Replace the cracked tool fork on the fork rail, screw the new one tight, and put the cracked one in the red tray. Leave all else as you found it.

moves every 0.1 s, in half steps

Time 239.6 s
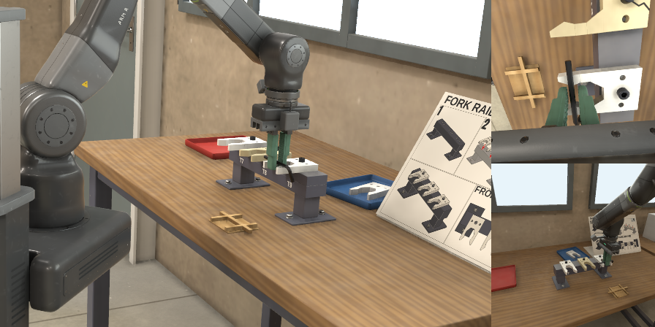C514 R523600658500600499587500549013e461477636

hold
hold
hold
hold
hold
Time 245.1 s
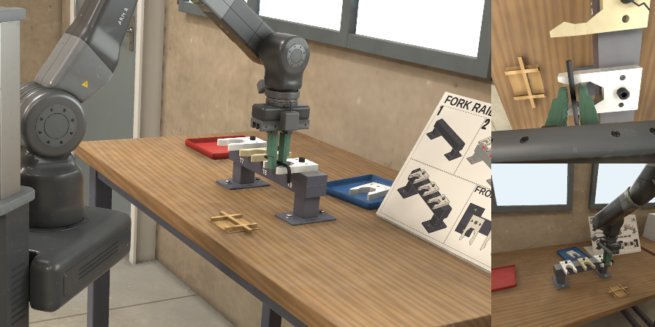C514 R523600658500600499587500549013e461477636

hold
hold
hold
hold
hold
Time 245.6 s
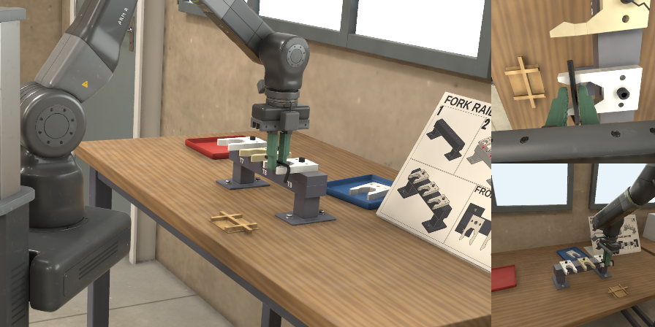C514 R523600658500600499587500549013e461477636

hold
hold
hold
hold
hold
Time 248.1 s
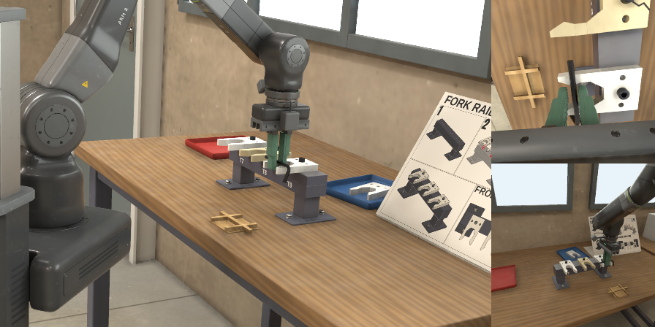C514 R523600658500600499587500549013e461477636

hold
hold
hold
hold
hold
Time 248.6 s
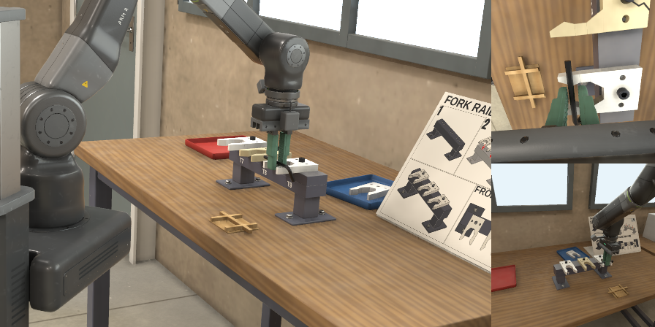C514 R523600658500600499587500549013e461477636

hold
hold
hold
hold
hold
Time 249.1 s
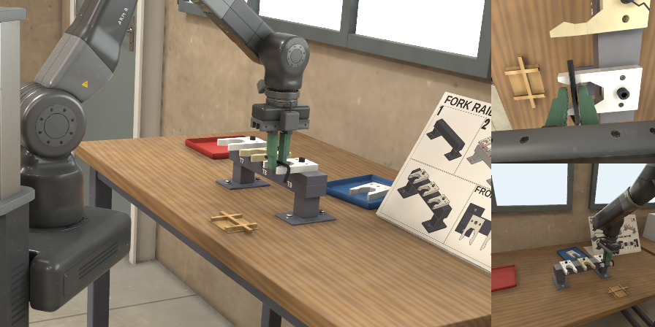C514 R523600658500600499587500549013e461477636

hold
hold
hold
hold
hold
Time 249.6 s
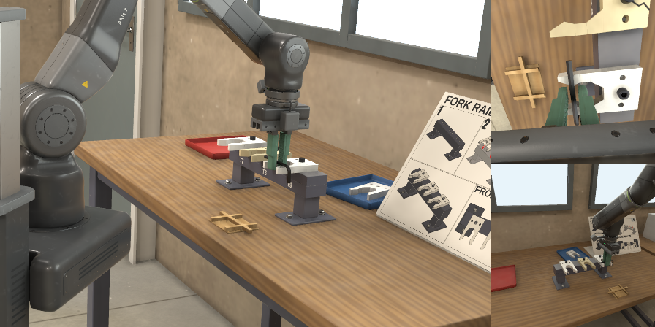C514 R523600658500600499587500549013e461477636

hold
hold
hold
hold
hold
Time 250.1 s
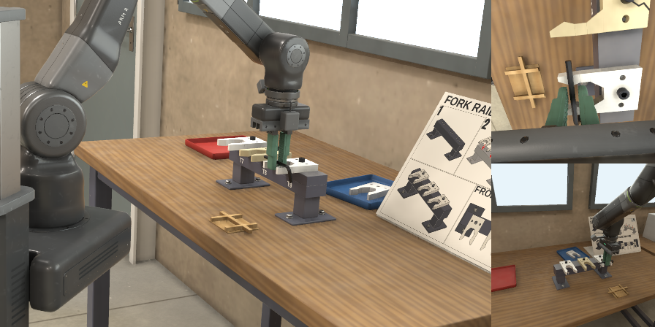C514 R523600658500600499587500549013e461477636

hold
hold
hold
hold
hold
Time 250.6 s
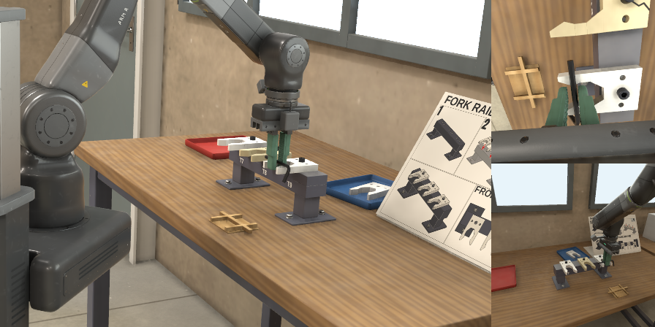C514 R523600658500600499587500549013e461477636

hold
hold
hold
hold
hold
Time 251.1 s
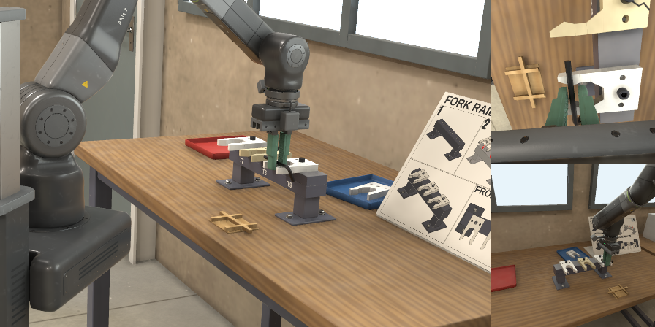C514 R523600658500600499587500549013e461477636

hold
hold
hold
hold
hold
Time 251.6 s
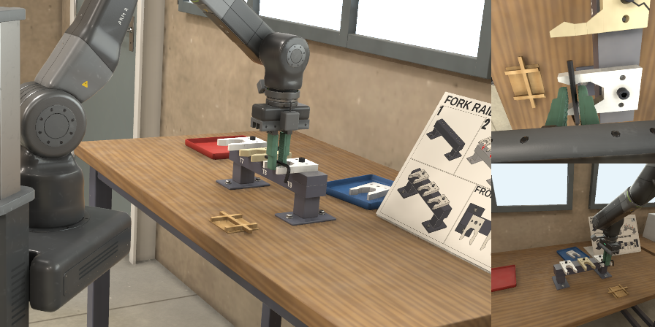C514 R523600658500600499587500549013e461477636

hold
hold
hold
hold
hold
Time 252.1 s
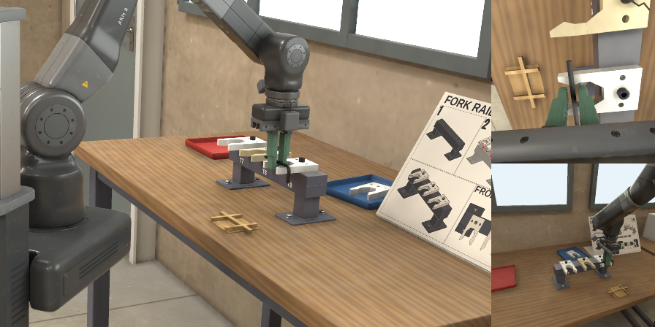C514 R523600658500600499587500549013e461477636

hold
hold
hold
hold
hold
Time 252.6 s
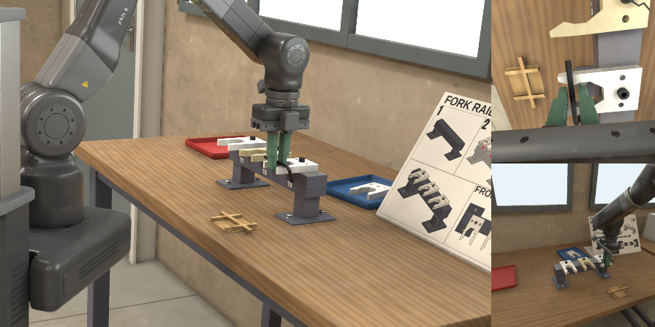C514 R523600658500600499587500549013e461477636

hold
hold
hold
hold
hold
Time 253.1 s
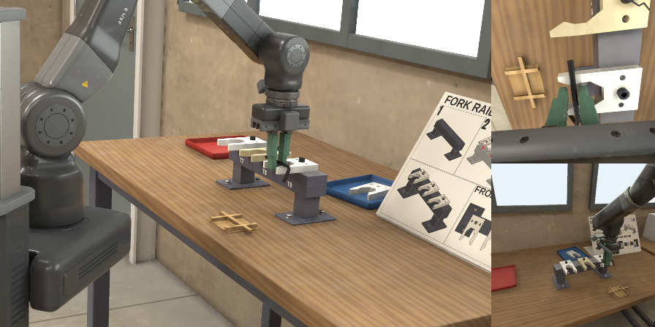C514 R523600658500600499587500549013e461477636

hold
R498498499500500500497
R498498499500500500496
hold
hold
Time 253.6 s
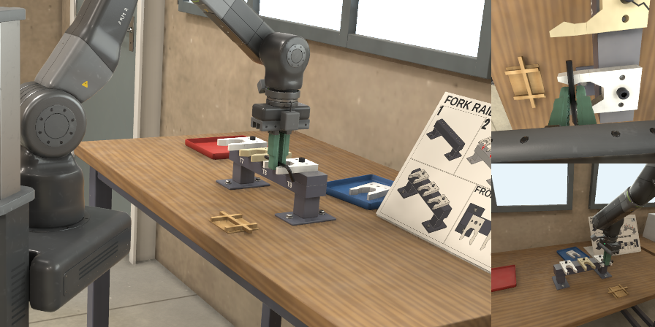C514 R523600658500600499587500549008e461477636

hold
hold
hold
hold
hold
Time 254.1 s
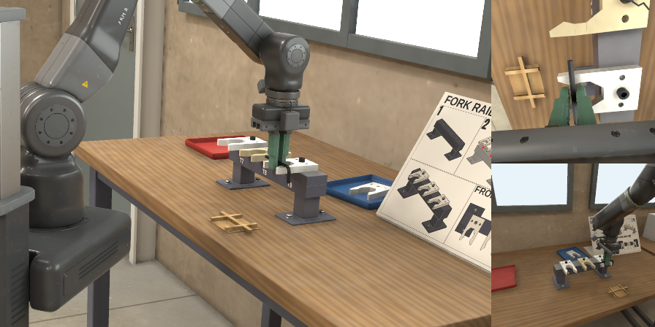C514 R523600658500600499587500549009e461477636

hold
hold
hold
hold
hold
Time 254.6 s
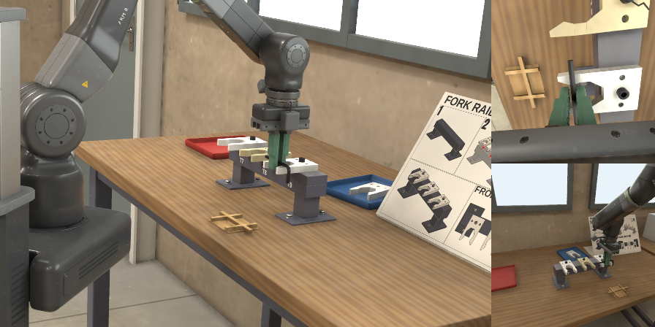C514 R523600658500600499587500549009e461477636

hold
hold
hold
hold
hold
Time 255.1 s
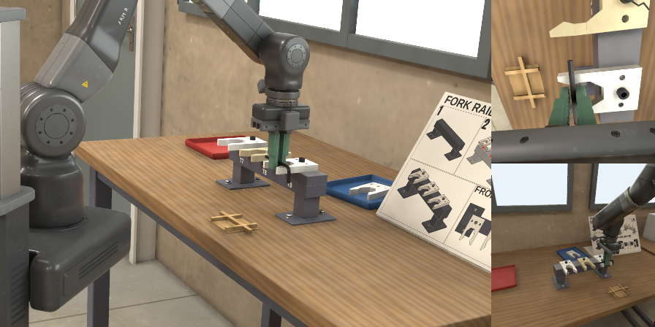C514 R523600658500600499587500549009e461477636

hold
hold
hold
hold
R498498499500500500492
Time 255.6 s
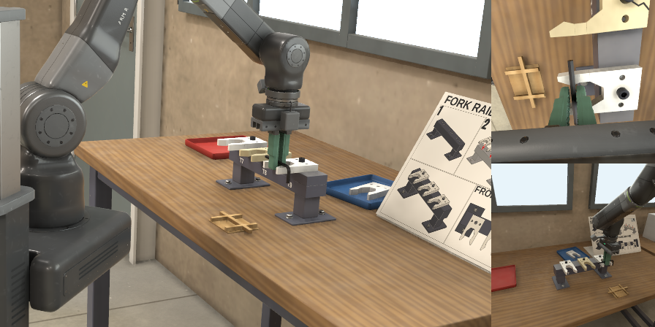C514 R523600658500600499587500549009e461477636

hold
hold
hold
hold
hold
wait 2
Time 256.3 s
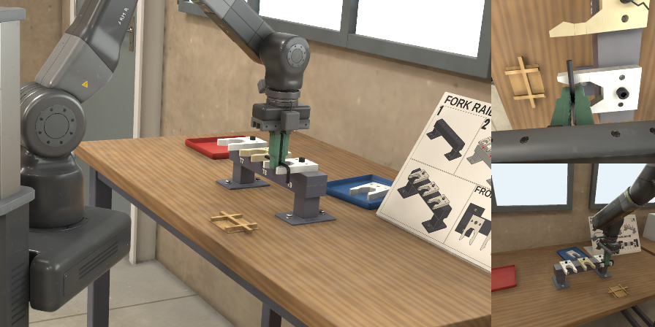C514 R523600658500600499587501549005e461477636

R498484499
R498468499500502500500
R499452502500508500500
R502444507500516500500
R505452516500524500500
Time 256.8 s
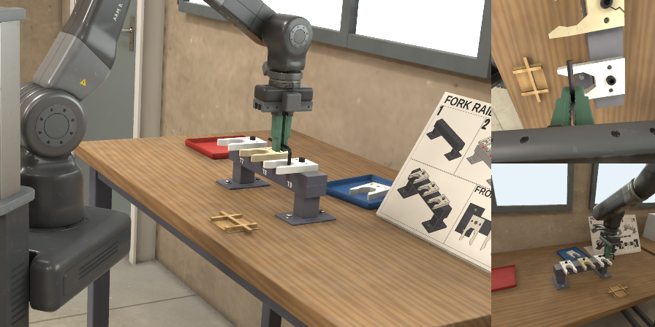C514 R524589660500600499591500541005e457474633

R506468525500530500500
R506480532500534500500
R506484532500536500500
R506488532500534500500
R506494532500534500500
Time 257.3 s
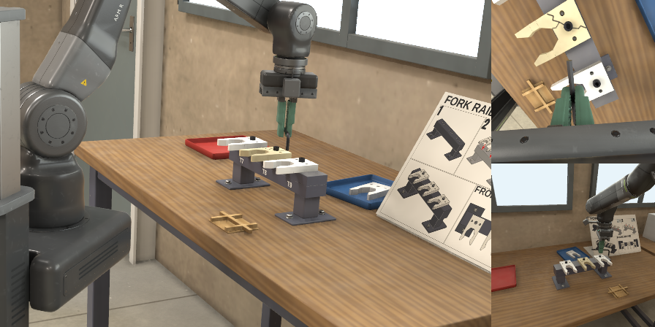C514 R527585668499600499599501510005e457475636

R508496532501534498500
R508496532503534499500
R505498531502536501500
R505500531500536500500
R504500533500534500500
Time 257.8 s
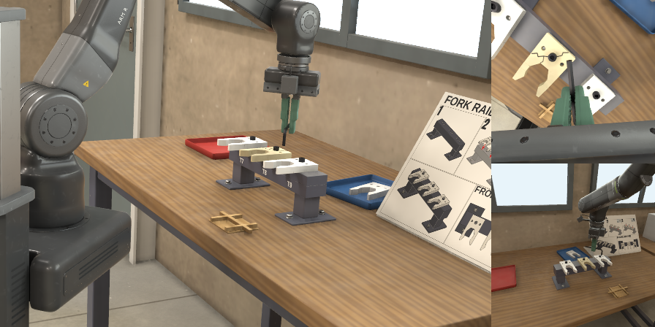C514 R529585677500600500597500477005e459477640

R503498535500534500500
R501500534500534500500
R500500534501534498500
R500502532501534498500
R503502528500534500500
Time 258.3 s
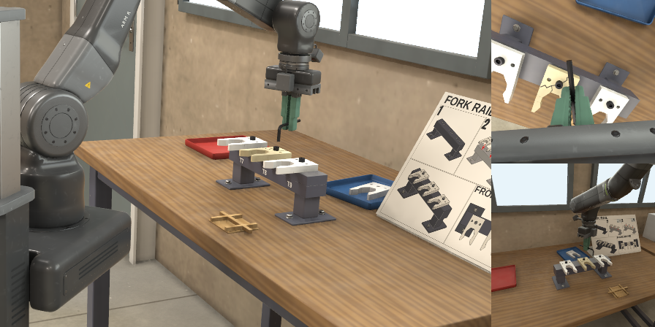C514 R530586686500600499585500447005e460480645

R505502525502534501500
R505500523502536501500
R505502518500536500500
R506502515500534500500
R506506508500534500500
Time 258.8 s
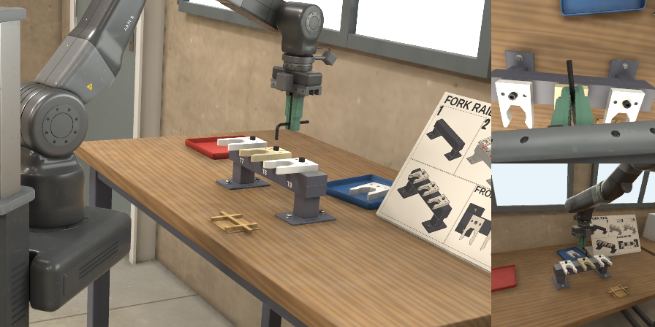C514 R532586692499600500565500424005e463483649

R508510502500534500500
R506512500501526498500
R503512499501518498500
R499506497500510500500
hold
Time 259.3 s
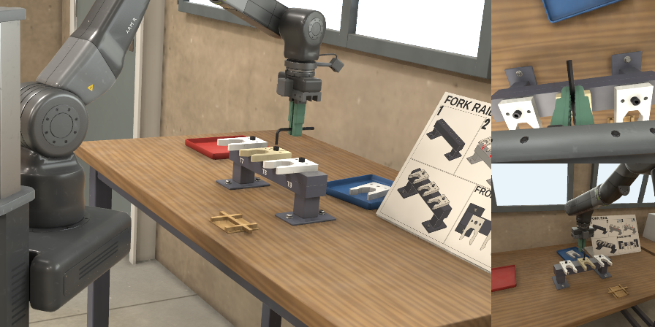C514 R533590692499600500547500412005e465485651

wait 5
R497498497
hold
hold
hold
R497500501
R497504503500502500500
R497504503
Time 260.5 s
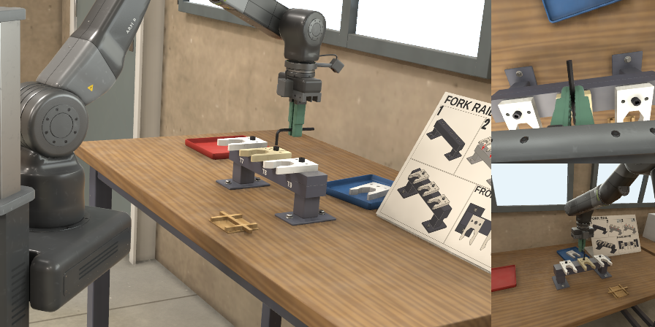C514 R533590692499600500546500411005e465485651

R498502499
hold
hold
R498498499
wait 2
R496500499
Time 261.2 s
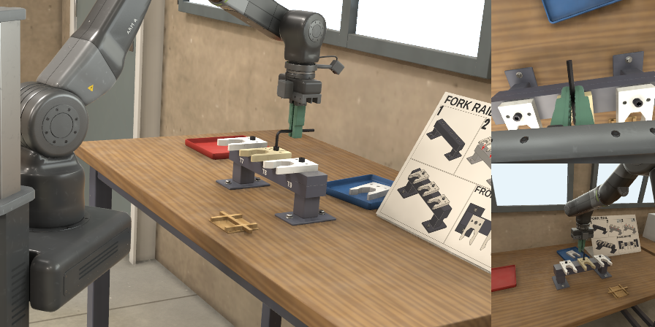C514 R533591693499600500546500411005e465485651

hold
R499502497
R499502497
R499504497
R499506497
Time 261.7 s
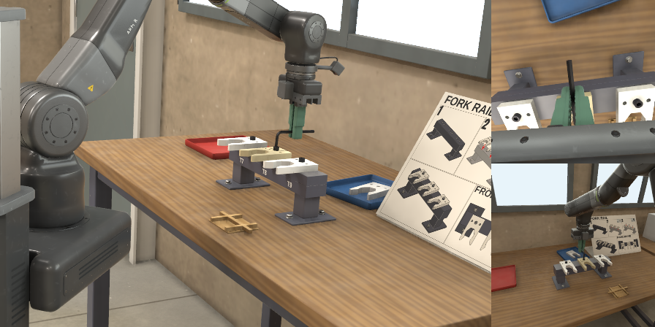C514 R534591693499600500546500411005e466486651

hold
R496504499
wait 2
R494500498
R494496498
hold
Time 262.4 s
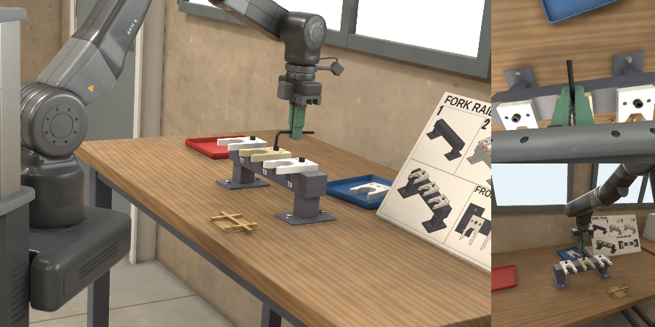C514 R533591692499600500546500411005e466486651

hold
hold
R498494499499496491500
R498494499497492484500
R498496499497494489500
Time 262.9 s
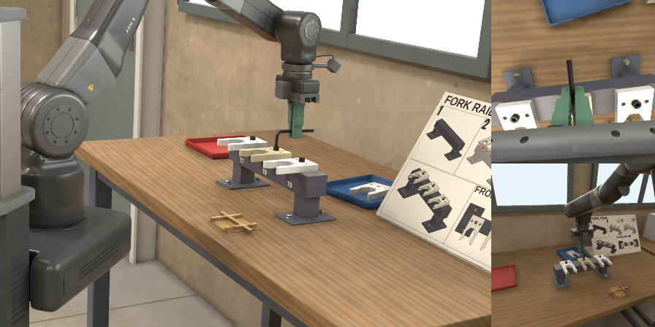C514 R533591693503600499548498412005e463484651

R500500500499496496500
hold
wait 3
R498500499
R499502497
hold
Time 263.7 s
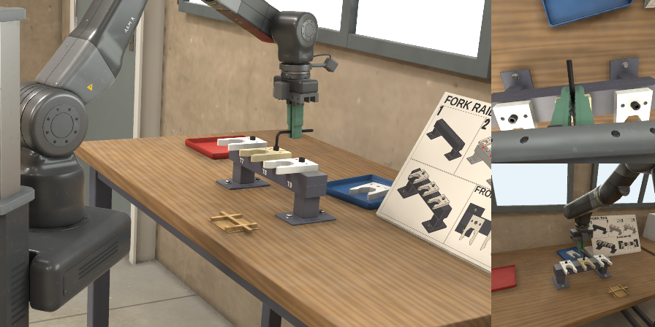C514 R533591693506600498550495414005e463484651

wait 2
R498498499
R496500499
hold
R498500499
hold
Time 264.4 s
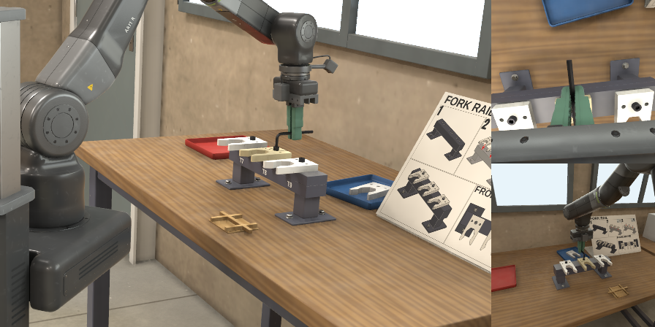C514 R533592693507600498550495414005e463484652

hold
R498500499
R496502499
R496502501500496500500
R496502501500492500500
R495500503501490498500
R495500503501488498500
